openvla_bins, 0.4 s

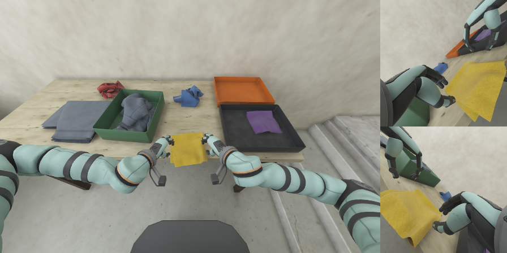R 65 83 516, -24 30 92, -33 -92 21, 26, tips 13 21 104, 18 58 105, 4 61 105. L -82 90 515, 24 30 92, -26 94 -23, 29, tips 13 -18 105, 18 -60 105, 3 -61 105. Base. Head 0 40. Camera 1320, 0 -64 -77

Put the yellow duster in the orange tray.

124 106 136 90 135 129 94 128 128 128 128 128 128 128 128 128 127 108 136 90 122 119 96 128 128 128 128 128 128 128 128 128 128 128 128 128 128
